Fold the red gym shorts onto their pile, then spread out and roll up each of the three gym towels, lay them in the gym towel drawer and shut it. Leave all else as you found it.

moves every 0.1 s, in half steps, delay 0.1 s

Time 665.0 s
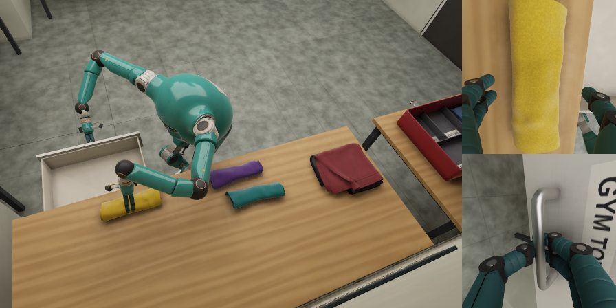C557 R333867484527564428523423440000t500497643i512500644m488501644e338793589 L409815387486599495467500594114t500566646i512435647m488435647e487785385

L500526500502498499500
L500532500501498497500
L499532498501500497500
L499532498501500497500
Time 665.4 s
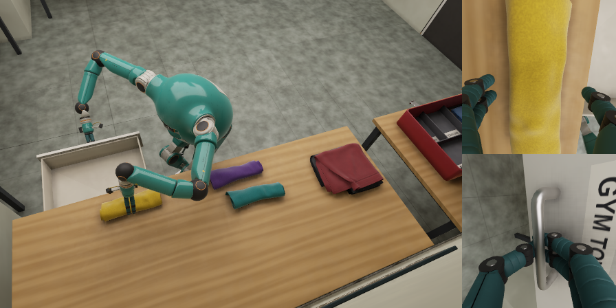C557 R333867484527564428523423440000t500497643i512500644m488501644e338793589 L409821387487599495466500594114t500566646i512435647m488435647e488787385

L499532498501498497500
L499532498501498497500
L499530498501500497500
L499518498
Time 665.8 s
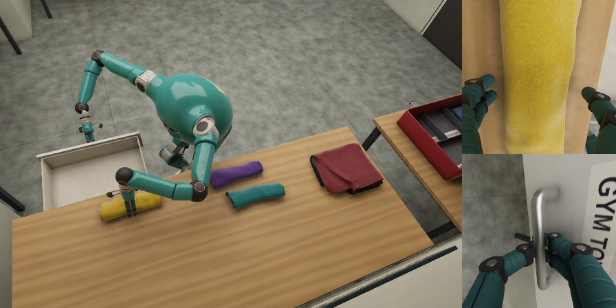C557 R333867484527564428523423440000t500497643i512500644m488501644e338793589 L409828387489599496465500594114t500566646i512435647m488435647e488790385

L500506500
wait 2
Lt500496500i500504500m500503500
Lt500488500i500511500m500511500
Li500511500
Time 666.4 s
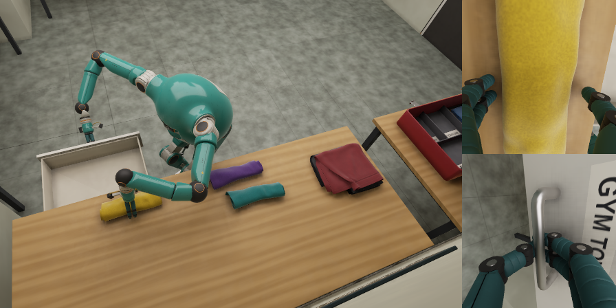C557 R333867484527564428523423440000t500497643i512500644m488501644e338793589 L409829387490599497465500594113t500565646i512435647m488435647e487791385

Lt500491500i500511500m500511500
Lt500495500i500511500m500511500
Lt500496500i500511500m500511500
Lt500495500i500511500m500511500
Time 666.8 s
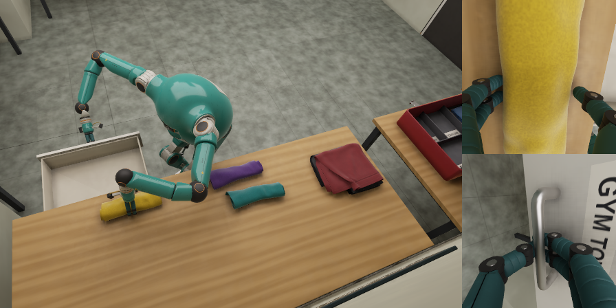C557 R333867484527564428523423440000t500497643i512500644m488501644e338793589 L409829387490599497465500594088t500553646i512449647m488449647e487791385

Lt500493500i500511500m500511500
Lt500492500i500512500m500511500
Lt500492500i500505500m500510500
Lt500492500i500505500m500505500
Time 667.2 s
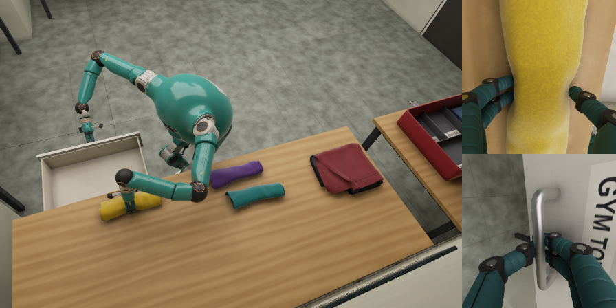C557 R333867484527564428523423440000t500497643i512500644m488501644e338793589 L409829386490599497465500594068t500547646i512462647m488461647e487791385

Lt500492500i500504500m500504500
Lt500499499i500503499m500502499
Lt500496499i500506499m500506499
Lt500493499i500508499m500509499
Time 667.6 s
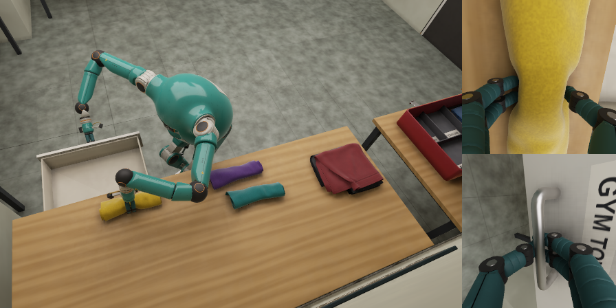C557 R333867484527564428523423440000t500497643i512500644m488501644e338793589 L409829386490599497465500594055t500539646i512466647m488467647e487791385

Lt500491499i500508499m500509499
Lt500492499i500508499m500508499
Lt500494499i500506499m500507499
Lt500497500i500504500m500504500
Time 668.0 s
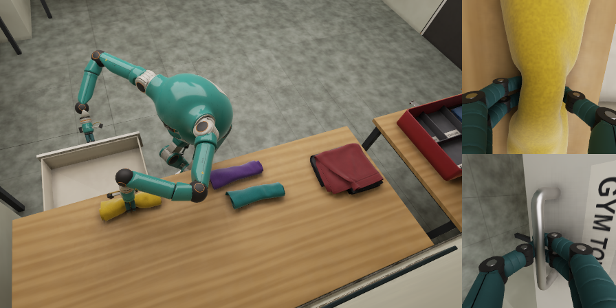C557 R333867484527564428523423440000t500497643i512500644m488501644e338793589 L409829386490599497465500594040t500532645i512474646m488475646e487791385

hold
Lt500500501
Lt500497500i500503500m500503500
Lt500493499i500505499m500506499
Lt500492498i500506499m500506499
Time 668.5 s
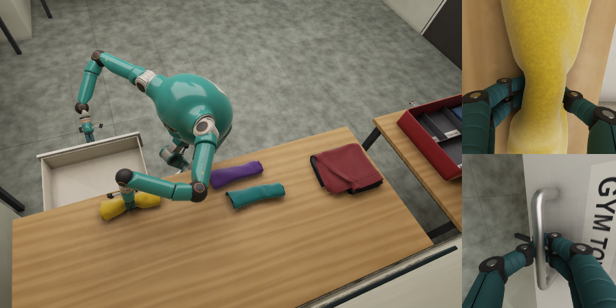C557 R333867484527564428523423440000t500497643i512500644m488501644e338793589 L409829387490599497465500594034t500530645i512478646m488479646e487791385

Lt500493498i500506499m500506498
Lt500495499i500504500m500505499
Lt500498500i500502500m500503500
Lt500499500i500501500m500501500
L501494502t500500501i500500501m500501500
L501482502499502503500
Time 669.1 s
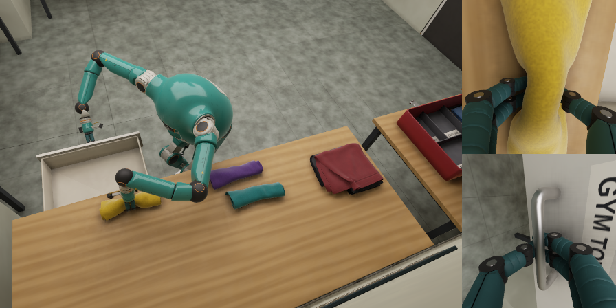C557 R333867484527564428523423440000t500497643i512500644m488501644e338793589 L409829387490599497465500594029t500527645i512481646m488482646e487791385

L499470504m500501500e504478501
L500466506497502503500t500499500e504476501
L500464506498504505500e498484501
L500466506
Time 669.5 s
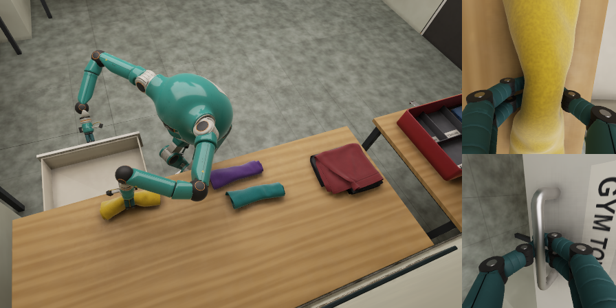C557 R333867484527564428523423440000t500497643i512500644m488501644e338793589 L409824387488599495466500594029t500527645i512481647m488482646e488788385

L499466504499504504500
L499466504498504505500
L502472506
L501484504
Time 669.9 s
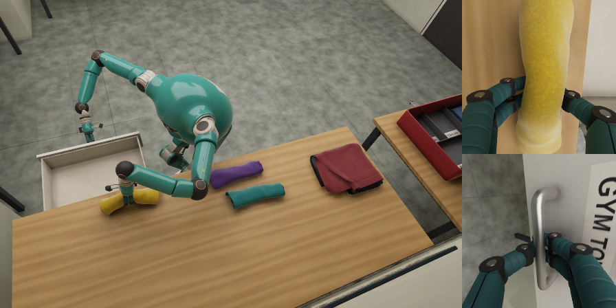C557 R333867484527564428523423440000t500497643i512500644m488501644e338793589 L408817388484599495469500595029t500527645i512481647m488482646e488786385

hold
hold
hold
hold
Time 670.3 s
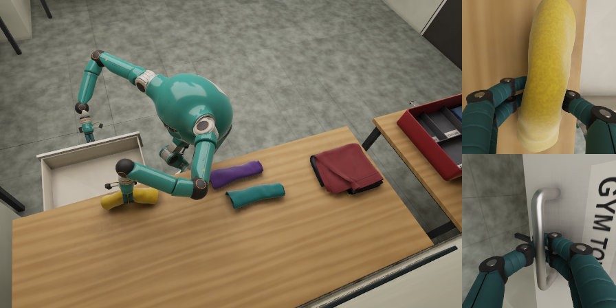C557 R333867484527564428523423440000t500497643i512500644m488501644e338793589 L408815389484599495469500595029t500527645i512481647m488482646e488785385

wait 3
Lt500497499i500503499m500503500
Lt500493498i500505498m500505499
Lt500491498i500507498m500507499
Lm500506498
Lt500494499i500505499m500505499
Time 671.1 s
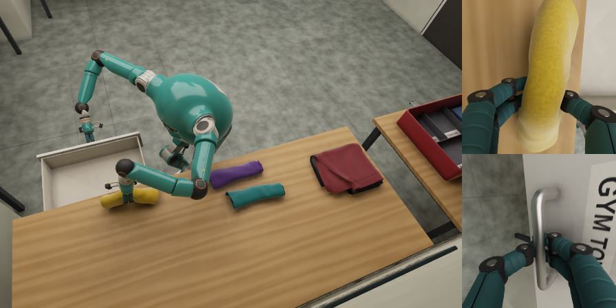C557 R333867484527564428523423440000t500497643i512500644m488501644e338793589 L408815389484599495469500595022t500523644i512484646m488485646e488785385

Lt500494499i500505499m500505499
Li500505499
Li500506499m500505499
Lt500494498m500506498
Lt500493498
Li500506498
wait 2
L499498503m500506498
L496488512496502499500
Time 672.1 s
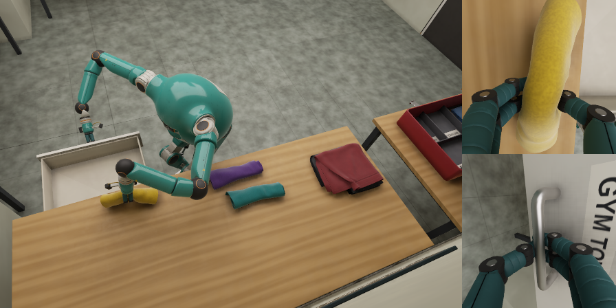C557 R333867484527564428523423440000t500497643i512500644m488501644e338793589 L408815389484599495469500595017t500521645i512486646m488487646e488785385

L493476522493504498500e486476503
L490470525491506499500e487464505
L491472527491508499500e483470506
L487482534493514498500
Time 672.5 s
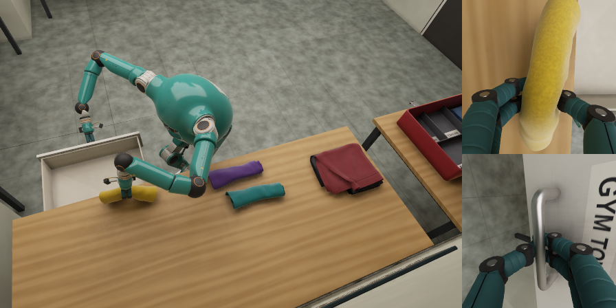C557 R333867484527564428523423440000t500497643i512500644m488501644e338793589 L407811392485598491472505596017t500521645i512486646m488488646e485781386

L483496542495520498500
L483500547496522499500e479488506
L483498548496524499500e481480507
L483496547496524499500e479480507
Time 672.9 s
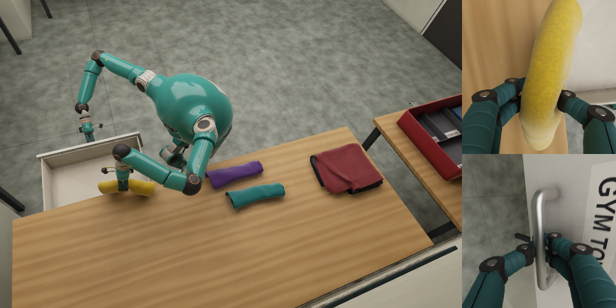C557 R333867484527564428523423440000t500497643i512500644m488501644e338793589 L403809401484598488485509598016t500521645i512486646m488488646e480778387

L483500547495524498500
L483500547495524498500
L483498547496524499500
L483498547496524499500
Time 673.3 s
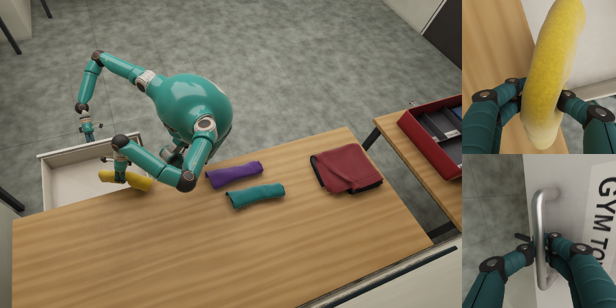C557 R333867484527564428523423440000t500497643i512500644m488501644e338793589 L400809411483598487503513599016t500521645i512487646m488488646e475775389

L483500547497524499500
L485500546497524497500
L485498546496526499500
L487500541496530499500
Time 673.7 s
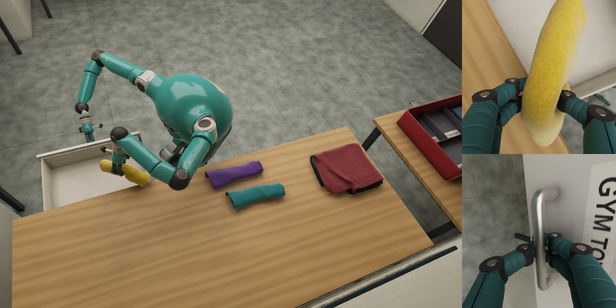C557 R333867484527564428523423440000t500497643i512500644m488501644e338793589 L396809421482598488521516597016t500521645i512487646m488488646e467775391

L489502534496532499500
L491502529496534499500
L491502529496534501500
L491504529496534501500
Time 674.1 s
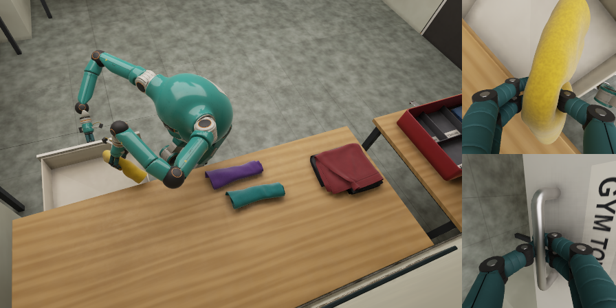C557 R333867484527564428523423440000t500497643i512500644m488501644e338793589 L393809429480597488543519588016t500521645i512487646m488488646e463775393

L491504529496534499500
L491502529497534499500
L491500529497534499500
L492502531496534499500e488498507
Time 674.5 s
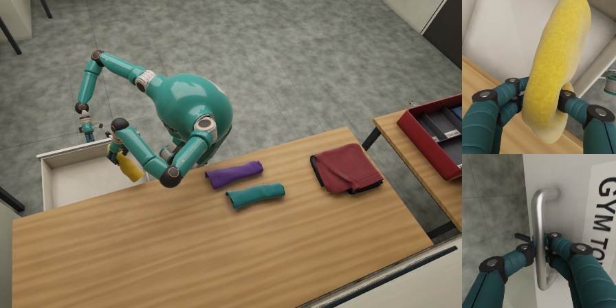C557 R333867484527564428523423440000t500497643i512500644m488501644e338793589 L391810435477597491564522574016t500521645i512487646m488488646e459776394

L490502531496534501500
L489502529496534501500
L491504529496534499500
L491504529496534499500
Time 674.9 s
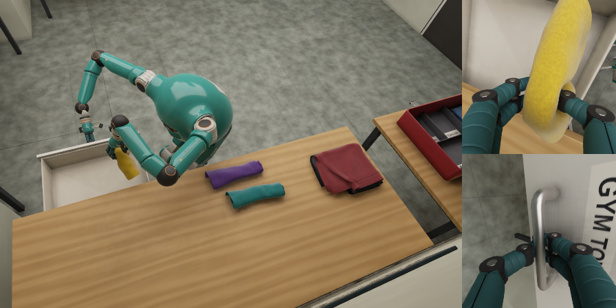C557 R333867484527564428523423440000t500497643i512500644m488501644e338793589 L389811441475597495580524555016t500521645i512487646m488488646e456776396

L491502527496532499500t500493498
L493500517498520501500
hold
hold
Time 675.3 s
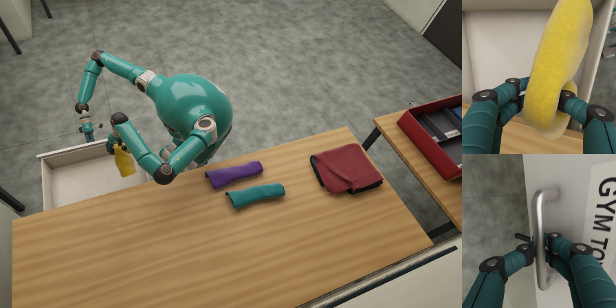C557 R333867484527564428523423440000t500497643i512500644m488501644e338793589 L387811447474597497590525536015t500520645i512487646m488489646e452777398

Lt500494498
Li500505499m500505499
hold
hold
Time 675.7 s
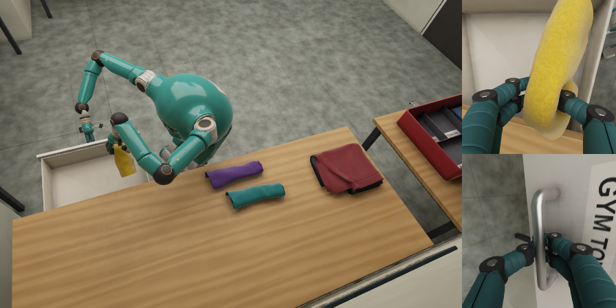C557 R333867484527564428523423440000t500497643i512500644m488501644e338793589 L387811447474597497590525536015t500520645i512487646m488489646e452777397

Lm500504499
Lt500496499i500503499m500503499
Lt500497499m500502499
Lt500498500i500502500
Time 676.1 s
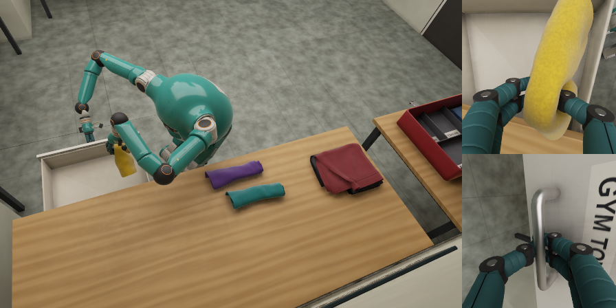C557 R333867484527564428523423440000t500497643i512500644m488501644e338793589 L387811447474597497590525536016t500521645i512487646m488489646e452777397

Li500501500m500501500
Lt500498500
hold
hold
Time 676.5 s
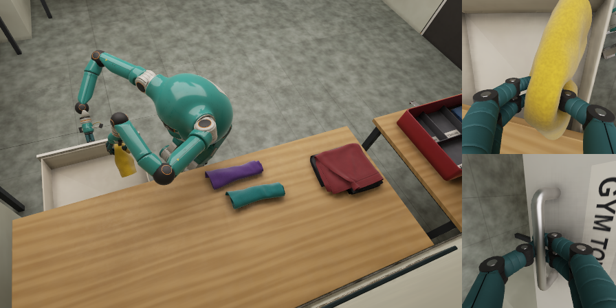C557 R333867484527564428523423440000t500497643i512500644m488501644e338793589 L387811447474597498590525536018t500522646i512487647m488488647e452777397

Lt500498499
hold
Li500501500
Lm500501500
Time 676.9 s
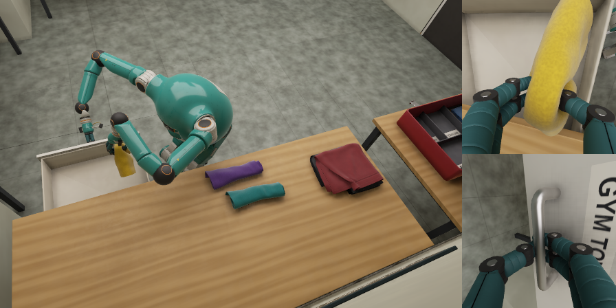C557 R333867484527564428523423440000t500497643i512500644m488501644e338793589 L387811447474597498590525536019t500523646i512487647m488488647e452777397

hold
hold
hold
hold
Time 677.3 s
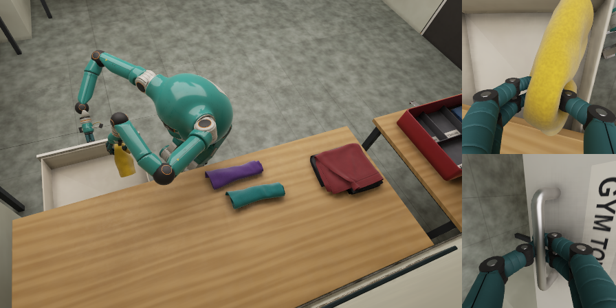C557 R333867484527564428523423440000t500497643i512500644m488501644e338793589 L387811447474597497590525536019t500523646i512486647m488487647e452777397

hold
hold
hold
hold
